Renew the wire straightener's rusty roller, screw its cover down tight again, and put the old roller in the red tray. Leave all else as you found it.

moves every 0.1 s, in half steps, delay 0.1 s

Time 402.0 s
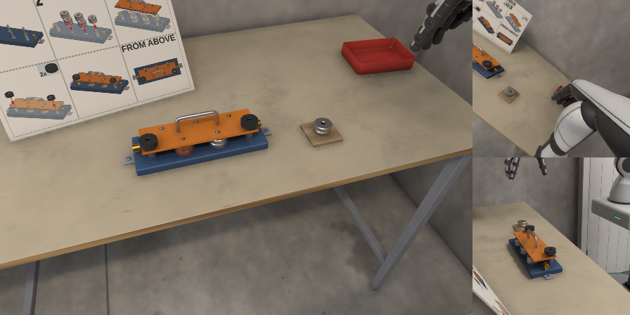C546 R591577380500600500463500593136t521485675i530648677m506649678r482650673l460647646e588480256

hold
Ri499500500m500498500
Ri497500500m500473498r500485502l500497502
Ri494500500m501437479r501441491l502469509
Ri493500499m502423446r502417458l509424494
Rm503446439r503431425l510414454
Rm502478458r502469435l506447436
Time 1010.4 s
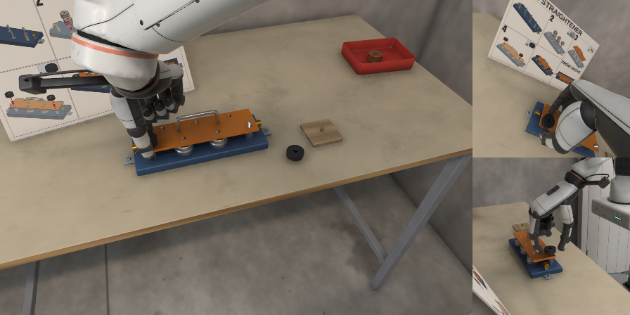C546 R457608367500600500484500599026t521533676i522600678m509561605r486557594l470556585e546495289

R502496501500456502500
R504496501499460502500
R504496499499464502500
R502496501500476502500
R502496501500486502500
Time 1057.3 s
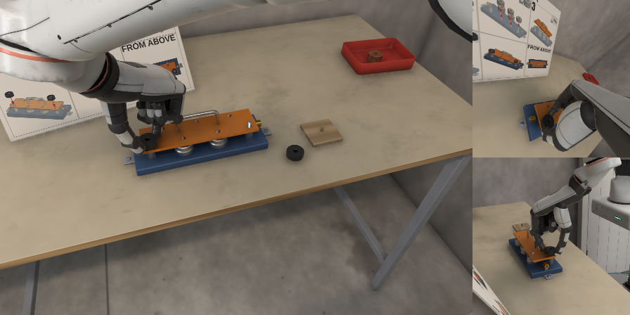C546 R456608367499600500550500587016t521541676i521592678m510564589r486561579l469559572e533506292

R502498500498534500500
R502498500500534500500
R502496500500536500500
R502496500500536500500t502508498
R502496500498534500500
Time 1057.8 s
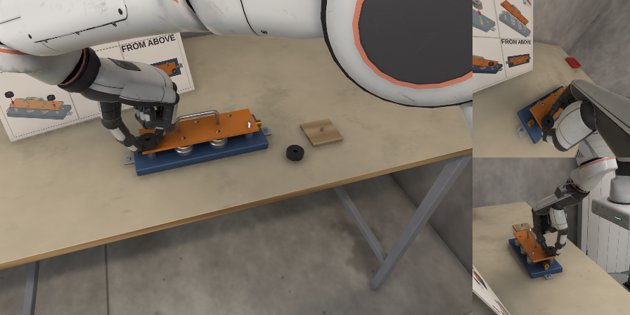C546 R456608367499600500576500565016t521540676i521592678m510564589r486561579l469559572e525516296

R502498500498530499500
R502498500500526498500
R502498500500518500500
R502498500498512500500
hold
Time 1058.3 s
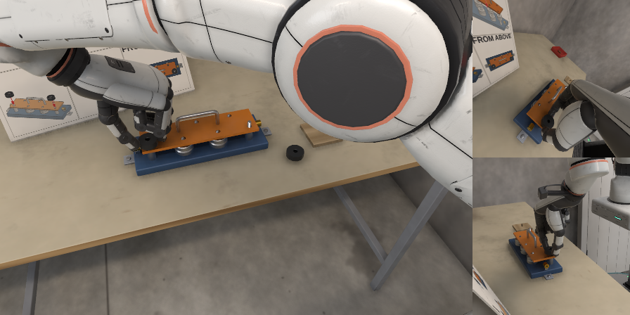C546 R456608367500600500589500545016t521540676i521592678m510564589r486561579l469559572e520526300

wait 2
Rt502506499i501492498
Rt500502500i500497500
Rt500499500i500501500
Rt500499500i500501500
Rt500498500i500502500
Rt500498500i500502500
Rt500495500i500507500m500499502r500499502l500499502
Ri500505499m500500503r500500505
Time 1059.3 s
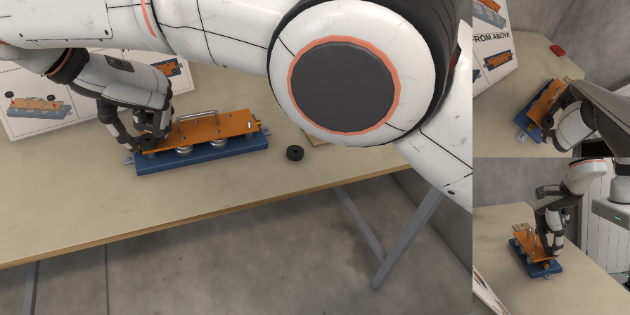C546 R456608367500600499590500544021t521537676i521595679m510564589r486561580l469559572e520528301

Rt501497500m499497511r500497508l501497507
Rm499497511r500498504l501499504
Rm499499511r500496506l502497505
R504496499500496502500m500499504r500498507l501498504
R502496500500488502500m500501503l501498504
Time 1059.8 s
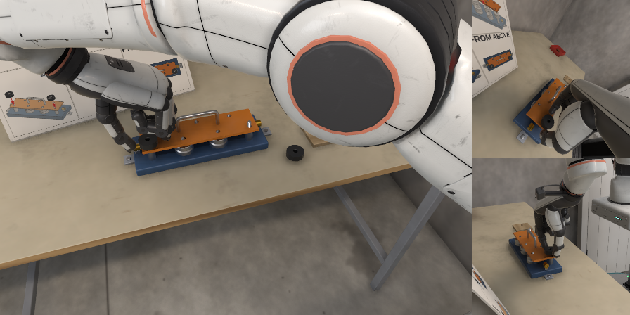C546 R456608367500600499590500544026t521534676i521600678m509561602r486557589l470555580e520528301

R502496500502478500500m500501502r500500503
R501498498502470500500r500501501l500501502
R503496497500462500500m500501502
R503496497500456502500
R504496499500454502500l500500501
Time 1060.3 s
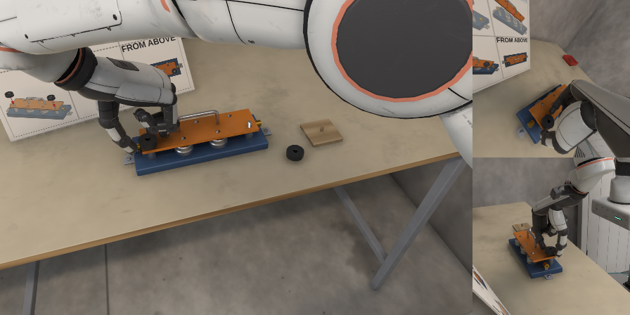C546 R456608367500600499575500567026t521534676i521600678m509562605r486557594l470555584e524519297

R503496497500454502500
R502496500500454502500
R504496499500456502500
R504496499502456501500
R504496499502454501500
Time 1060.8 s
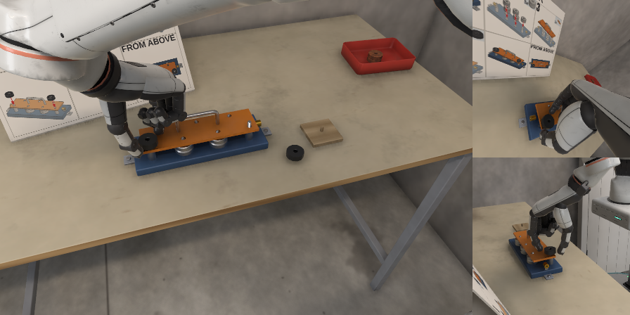C546 R456608367500600499539501592026t521534676i521600678m509562605r486557594l469555584e533506292

R501494498500454502500
R502494500500456502500
R502496500500456502500
R504498499500454502500
R504496501500454502500
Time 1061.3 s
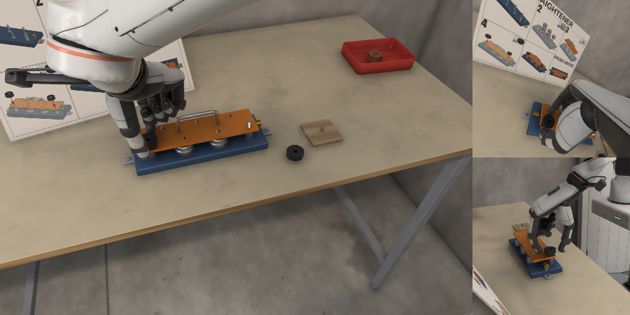C546 R456608367500600500496501600026t521534676i521600678m509562605r486557594l469555584e543498290

R504496499500456502500
R504496501500454502500
R502496501499454502500
R502496501499460502500
R502496500500466502500
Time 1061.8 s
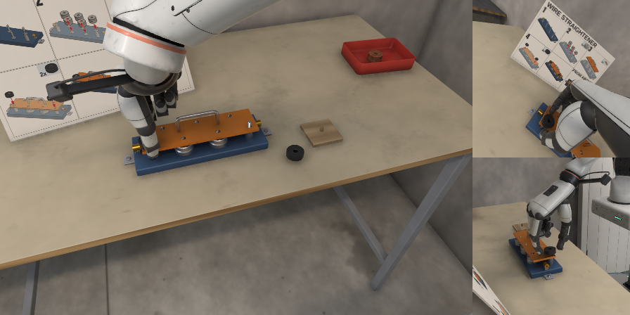C546 R457608367501600500459501591026t521534676i521600678m509562605r486557594l469555584e550493290

R504496499500476502500
R504496501499486502500
R504498501499494502500
hold
R502498500500500500500
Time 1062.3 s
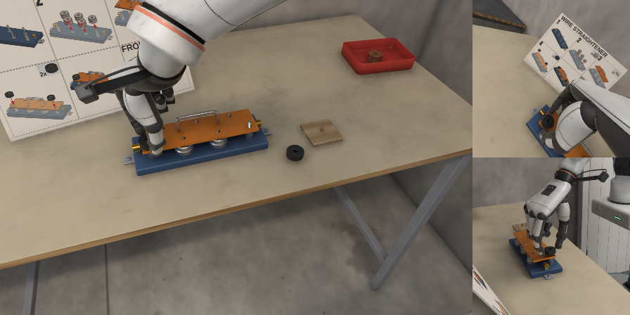C546 R457608367500600500441500581026t521534676i521600678m509562605r486557594l469555584e553492290

R502498500t500501500i500498500
Rt500507500i500493500
Rt500510500i500489500
Rt500510500i500489500
Rt500502500i500496500
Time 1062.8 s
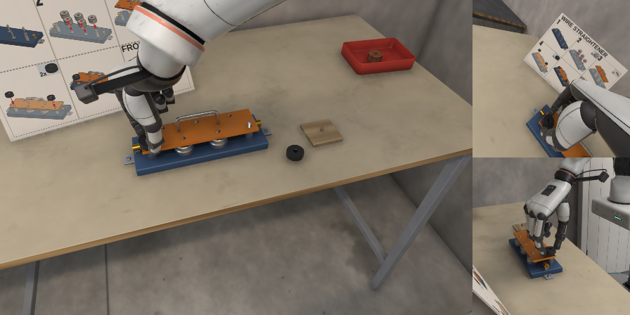C546 R457608367500600500441500581017t521540676i521594678m509562605r486557594l469555584e553492291

Rt500501499m500500499r500500499l501501499
Rt500505498i501494498m500500496r500500496l501501497
Rt501508498i502491497m500499495l501501496
Rm500500495r500500496l501501496
Rt501510498i501490497m500500495r500500496l501501496
Rm500500496r500500496
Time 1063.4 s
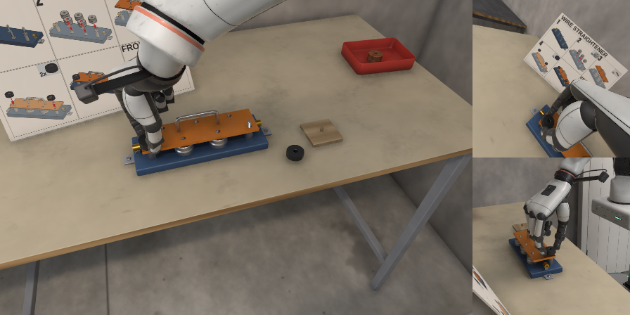C546 R457608367500600500441500581016t522540676i522593678m509562601r486557590l470556580e553492291

Ri501490498m500500496r499501496l500501497
Rm500500496r499501496l500501497
Rm500500496r500501496l500501497
Rm500500496r500501496l500501497
R501500498m500501496l500501497
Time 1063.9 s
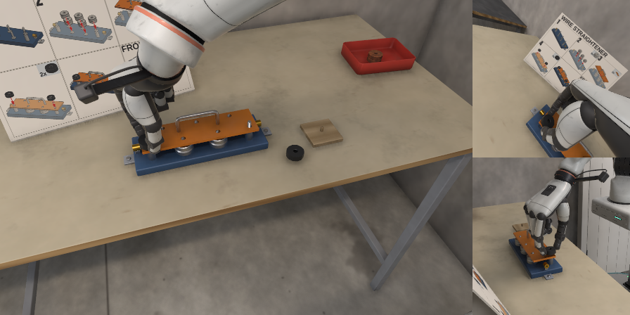C546 R457608367500600500441500581016t522541676i522593678m509562594r486558583l470558575e553492290

Rr499502498
hold
Rm500501499r499502499
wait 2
R503500497500504500500
R504498499500508500500
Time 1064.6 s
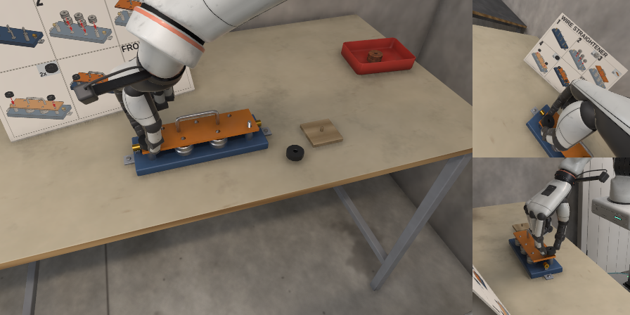C546 R457608367500600500441500581017t521541676i522593678m509564589r485561580l469559572e553492291

R504498499500516500500
R502500500500524500500
R502500500500530500500
R504498499500534500500
R502498500502536500500
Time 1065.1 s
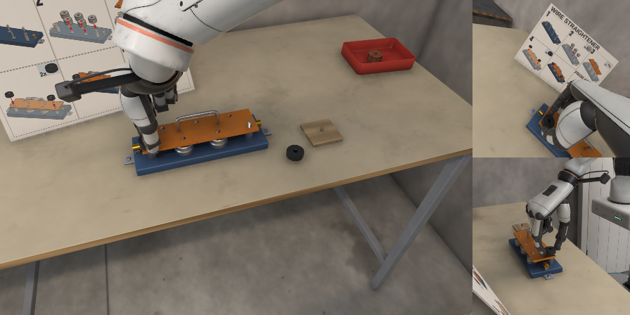C546 R457608367499600499456500590016t520541676i522593678m509564589r485561580l469559572e551493290

R502498500501536498500
R502498500500536498500
R502500500500536500500
R501498498502534500500
R501498498501534498500
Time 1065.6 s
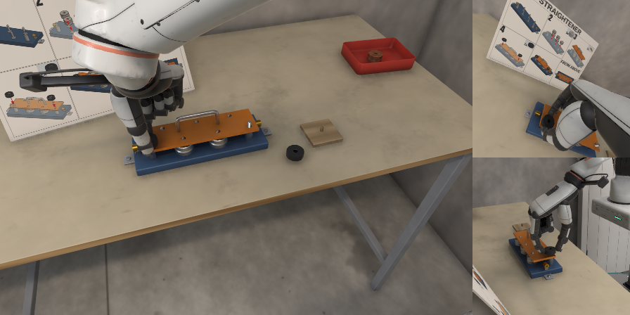C546 R457608367499600499489500599016t520541676i522593678m509564589r485561580l469559572e546496289

R501500498500536498500
R503500497500536498500
R504500499500534498500t504509498r500501499
R504500499500536500500
R503500497500536500500
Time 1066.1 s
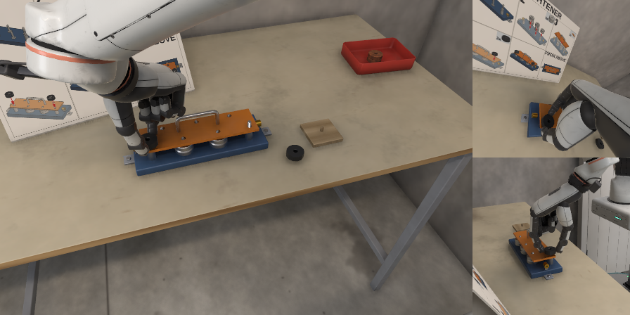C546 R456608367499600500522500598016t521541676i522593678m509564589r485561580l469559572e539501290

R501498498500534498500
R501498498500536498500
R502500500500536498500t501509498
R502500500500536500500
R502500500498534500500
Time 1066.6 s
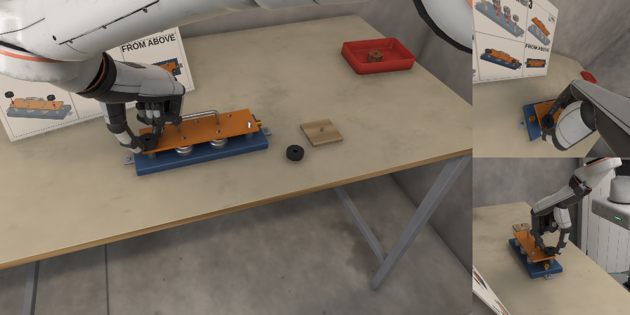C546 R456608367500600500553500585016t523541676i522593678m509564589r486561579l469559572e531508293

R504498499498534500500
R502498500500536498500
R502500500500536498500
R502500500500536500500
R504498499498532500500
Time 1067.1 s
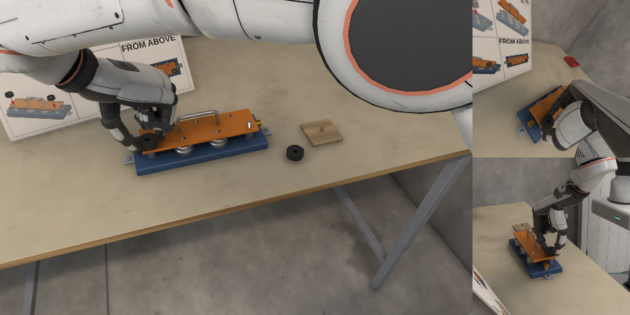C546 R456608367500600501578500563016t522541676i522593678m509564589r486561579l469559572e524519297

R504500499498526500500
R504500499498520500500
R504500499500512500500
hold
hold
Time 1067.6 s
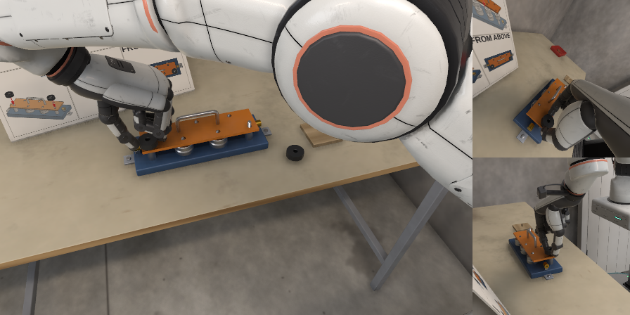C546 R456608367500600500590500544016t522541676i522593678m509564589r486561579l469559572e520527300

Rt500507498i500493498
Rt500502500i500497500
Rt500499500i500501500
Rt500499500i500502500
R502498500t500498500i500502500
Rt500498500i500502500
R502496500500500500500t500496500i500504500m500499503r500499502l500499502
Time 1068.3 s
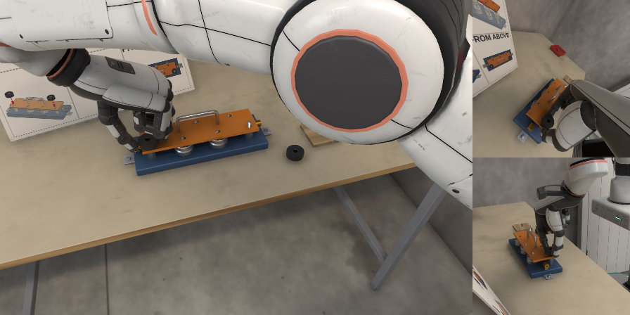C546 R456608367500600500590500544020t522538676i522595678m509564589r486561579l469559572e520527300

Rt500496500i500504500m500499508r500500505
Rm500497510r500499506l501497507
Rm499499510r501495506l501498505
Rt500499500m500500503r500496506l502497505
R504498499500496500500t499499500m500500503r500501505l501499506
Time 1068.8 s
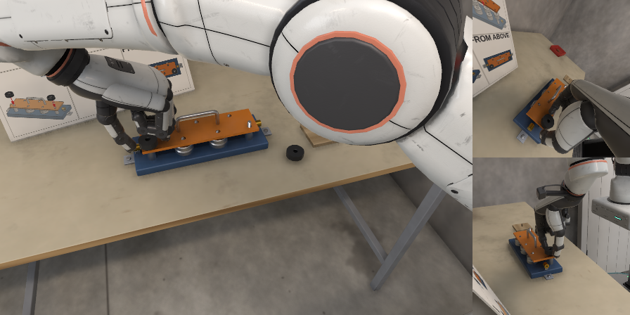C546 R456608367500600500590500544025t522534676i522599678m509561601r486557587l469556578e520527300

R504498499500490500500m500500503r500501505
R502496500500478500500r500500503
R502496500500468500500m500501503r500499502
R501496498500462502500l500500501
R501498498500458502500r500500501
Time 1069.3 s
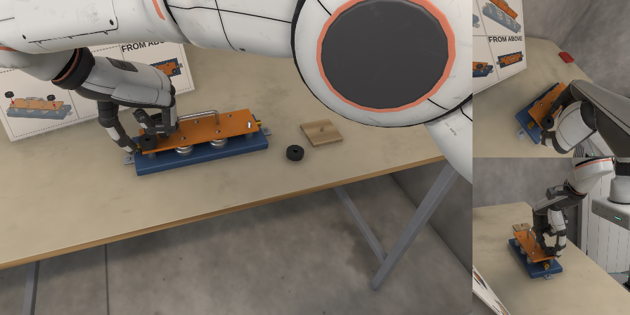C546 R456608367500600500580500560026t521533676i522600678m509561604r486557593l470555584e522522298

R503496497500454500500
R504496499500454500500
R504496499500454502500
R504496499500456502500
R504496499502456501500
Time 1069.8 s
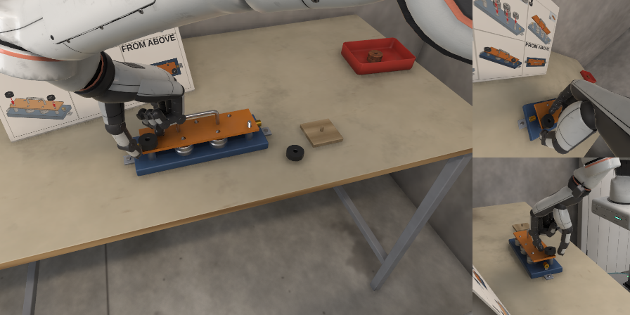C546 R456608367501600499547501588026t521533676i522600678m509562605r486557594l469555585e531508293

R502496500502456501500
R501496498500454502500
R502496500500454502500
R504496499500454502500
R504496499500456502500
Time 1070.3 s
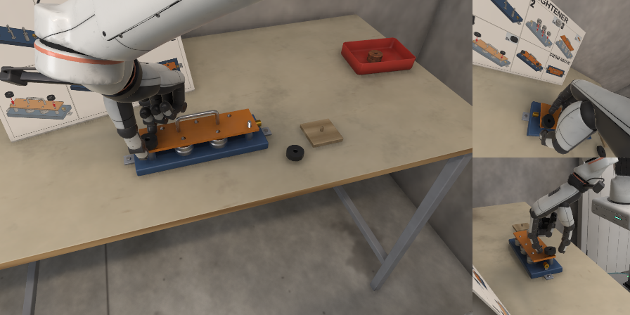C546 R456608367501600500505500600026t521533676i522600678m509562605r486557594l469555585e541499290

R504496501500456502500
R504496499499454502500
R504496499499454502500
R502496500500456502500
R504498501500460502500
